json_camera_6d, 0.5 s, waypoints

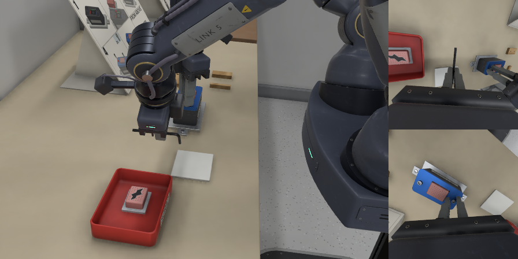R -18 -72 932, -6 84 54, 48 50 -72, 15. L -65 5 778, -1 53 85, 13 -84 53, 4. Base. Camera 521, 6 -84 -54
{"right": {"position": [-0.018, -0.072, 0.932], "rotation": [0.873, -0.220, 0.436, 0.485, 0.499, -0.718], "gripper": 0.015}, "left": {"position": [-0.065, 0.005, 0.778], "rotation": [-0.991, -0.117, 0.067, 0.135, -0.839, 0.527], "gripper": 0.004}, "base": [0.000, 0.000, 0.000]}

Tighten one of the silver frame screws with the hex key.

{"right": {"position": [-0.019, -0.072, 0.932], "rotation": [0.872, -0.222, 0.435, 0.485, 0.499, -0.718], "gripper": 0.007}, "left": {"position": [-0.065, 0.005, 0.778], "rotation": [-0.991, -0.117, 0.067, 0.135, -0.839, 0.527], "gripper": 0.000}, "base": [0.000, 0.000, 0.000]}
